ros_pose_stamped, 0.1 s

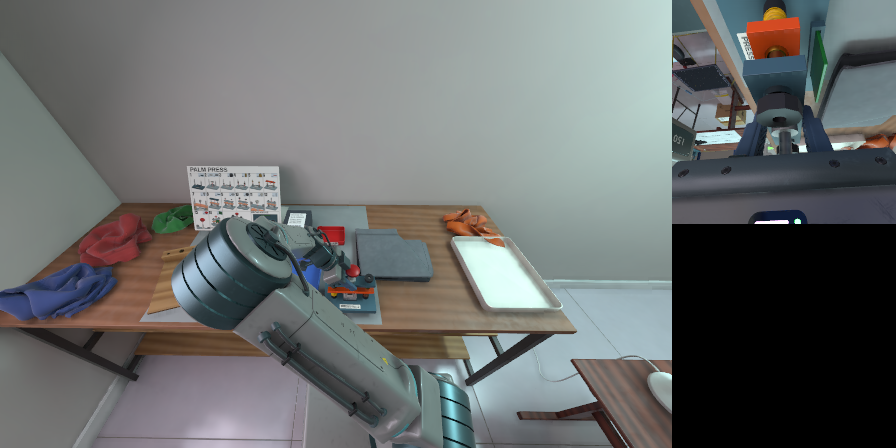R 422 100 930, -1 -58 -82, 100 -1 0, 36. Base. Head 0 42. Camera 10 151 1553, 74 0 -67, 0 -100 0
pose: {position: {x: 0.4223, y: 0.1002, z: 0.9303}, orientation: {x: 0.679, y: 0.669, z: -0.214, w: 0.213}}
gripper: {position: 0.0358}
base: {forward: 0.0000, left: 0.0000, turn_left: 0.000}
head: {pan: 0.002, tilt: 0.734}

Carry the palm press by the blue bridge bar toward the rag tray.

pose: {position: {x: 0.4213, y: 0.1014, z: 0.9381}, orientation: {x: 0.678, y: 0.669, z: -0.216, w: 0.216}}
gripper: {position: 0.0253}
